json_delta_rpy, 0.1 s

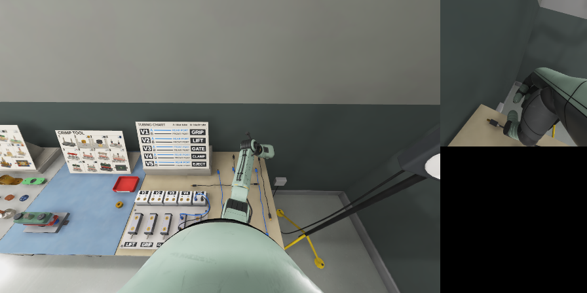R 729 -282 120, 37 -5 -93, 3 -100 6, 9, tips 22 36 128, 23 76 131, 8 52 89, -14 49 80. Base. Head 0 49. Camera 109 -1 903, 66 0 -75, 0 -100 0

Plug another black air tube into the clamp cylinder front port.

{"arm": {"position": {"x": 0.8, "y": -1.1, "z": -17.6}, "rotation": {"roll": 0.9, "pitch": -0.1, "yaw": -0.8}}}
